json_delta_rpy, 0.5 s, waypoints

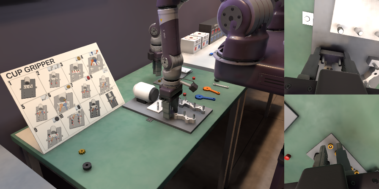R 548 -133 61, 1 0 -100, 86 -50 0, 22. L 310 118 32, 0 0 -100, -1 -100 0, 47. Base. Camera -127 858 571, 54 -69 -47, -79 -61 -2

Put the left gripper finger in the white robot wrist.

{"right": {"position": {"x": -0.1, "y": 0.0, "z": 0.1}}, "left": {"position": {"x": -1.0, "y": 0.9, "z": -5.6}, "rotation": {"roll": 0.0, "pitch": 0.2, "yaw": -0.1}, "grip": 0.39}, "base": {"forward": 0.1, "left": -0.1, "turn_left": 0.0}}
